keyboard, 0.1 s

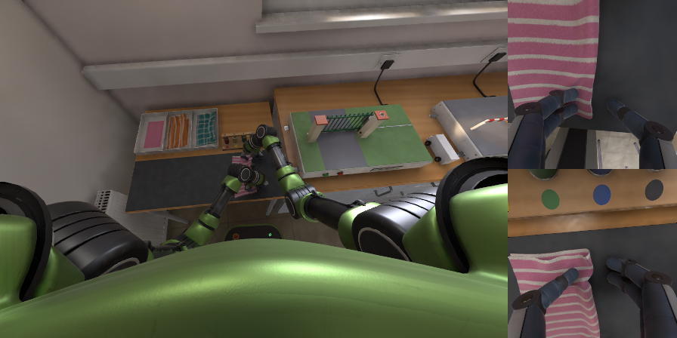R -10 860 449, 1 100 0, 99 -1 11, 39, tips 0 -28 145, 12 28 146, -12 28 146. L 12 860 274, 0 100 0, 99 0 12, 39, tips 0 29 145, 12 -27 146, -12 -27 146. Base. Head -3 66. Camera 877, 0 91 41, 100 0 0

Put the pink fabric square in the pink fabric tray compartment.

R> a3 s1 z3 L> a3 z2
